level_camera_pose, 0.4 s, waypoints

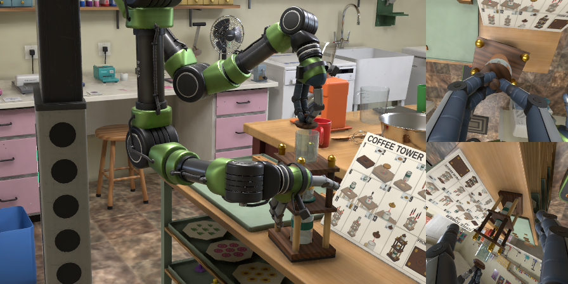R 214 500 1282, 39 62 68, -84 55 -3, 126, tips 0 -75 146, 12 74 147, -12 74 147. L 245 363 1519, -2 100 6, 45 6 -89, 1, tips 0 9 144, 12 -10 146, -12 -6 145. Base. Camera 725, 1 27 96, 100 -2 0
R553625570539562568416555497126t500500500i500500500m500500500 L561591630498600506545506411001t500500500i500500500m500500500 B500500500

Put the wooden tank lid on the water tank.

L562591630500600504545504411000t500495498i500505498m500504498
